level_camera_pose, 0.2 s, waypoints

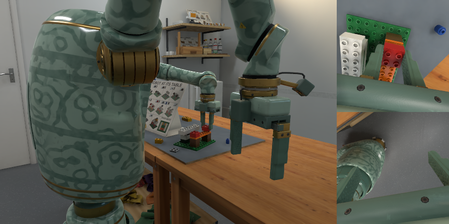R 158 181 438, 0 100 0, 30 0 -95, 110. L 176 300 1123, 0 100 -1, 76 -1 -65, 30. Base. Camera 386, 0 20 98, 100 1 0
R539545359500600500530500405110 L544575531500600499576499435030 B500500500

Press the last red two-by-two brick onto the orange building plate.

L544576531500600499576499435021
